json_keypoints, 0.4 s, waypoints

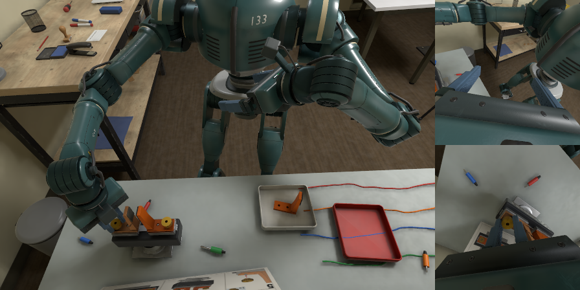R 614 -193 934, 0 0 -100, -89 45 0, 23. L 336 63 1156, -40 -77 -49, -89 45 3, 110. Base. Camera 780 153 1502, -61 -22 -76, -27 96 -7
{"right": {"points": [613.6, -192.5, 1054.1, 632.8, -202.2, 934.1, 594.7, -182.9, 934.0]}, "left": {"points": [384.2, 156.0, 1214.4, 277.8, 92.4, 1157.3, 393.9, 34.0, 1154.0]}, "base": [0.0, 0.0, 0.000]}

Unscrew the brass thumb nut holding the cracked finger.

{"right": {"points": [615.3, -192.1, 1055.1, 624.7, -187.7, 935.1, 606.3, -196.5, 935.1]}, "left": {"points": [384.5, 155.9, 1214.2, 278.0, 92.3, 1157.2, 394.1, 33.9, 1153.9]}}
